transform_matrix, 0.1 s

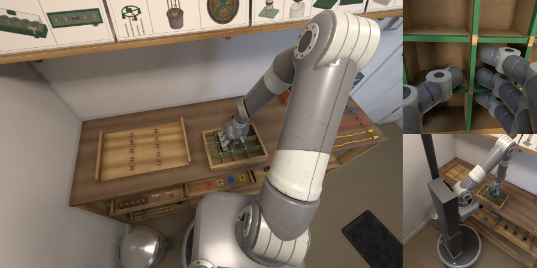R 483 56 58, -2 11 -99, -29 95 11, 15, tips 0 -21 176, 30 17 178, 0 17 178, -30 17 178. Base. Head 5 58. Camera 8 162 885, 53 5 -85, 9 -100 0
matrix: -0.957 -0.289 -0.023 0.483 -0.290 0.950 0.112 0.056 -0.010 0.114 -0.993 0.058; gripper: 0.015; thumb: 0.000 -0.021 0.176; index: 0.030 0.017 0.178; middle: 0.000 0.017 0.178; ring: -0.030 0.017 0.178
base: 0.000 0.000 0.000
head: 0.088 1.012

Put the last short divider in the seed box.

matrix: -0.956 -0.292 -0.024 0.482 -0.293 0.949 0.113 0.057 -0.010 0.115 -0.993 0.058; ring: -0.030 0.018 0.178
base: 0.000 0.000 0.001
head: 0.090 1.012
